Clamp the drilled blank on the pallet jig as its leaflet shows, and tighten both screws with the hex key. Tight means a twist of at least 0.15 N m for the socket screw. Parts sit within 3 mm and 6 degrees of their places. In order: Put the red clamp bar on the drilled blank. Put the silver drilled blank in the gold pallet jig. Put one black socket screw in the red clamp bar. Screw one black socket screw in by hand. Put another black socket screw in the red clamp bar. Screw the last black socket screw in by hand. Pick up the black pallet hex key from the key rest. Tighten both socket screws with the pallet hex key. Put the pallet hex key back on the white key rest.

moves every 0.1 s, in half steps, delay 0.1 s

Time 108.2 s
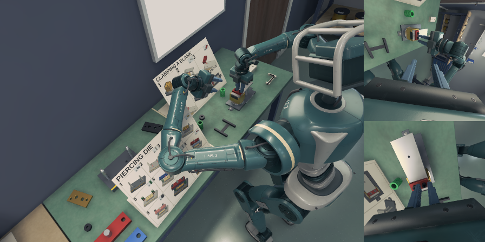C551 R552721474501600500583500443017e625660488 L522678440568557547547418533040e474667343

R498500499498384501500e502500501
R500500500498384499500
R500500500500386500500
R501504498500384500500
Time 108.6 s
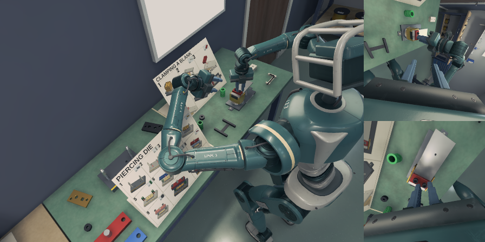C551 R552721474500600500597500523017e625661488 L522678440568557547547418533040e474667343

R500508500498384499500
R500508500498384499500
R500508500498384499500
R500508500500402500500
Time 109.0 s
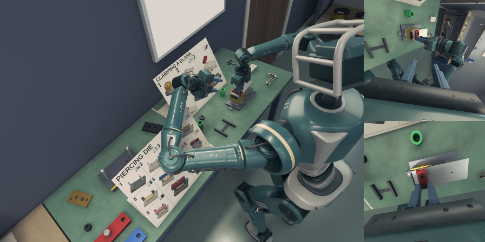C551 R552722473500600500548500588017e625663488 L522678440568557547547418533040e474667343

R500504500500426500494
R500500500500456500500
R500498500500486500500
R500498500500534500500
